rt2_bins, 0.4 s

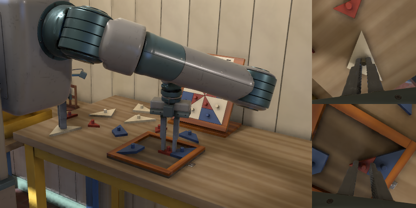R 486 -175 853, 0 1 -100, 43 -90 -1, 26. L 385 260 847, 0 1 -100, -42 -91 0, 11. Base. Camera -541 -922 1423, 75 59 -31, 63 -78 3

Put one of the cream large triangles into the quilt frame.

0 129 123 152 128 128 130 202 131 119 155 128 128 126 255 128 128 128
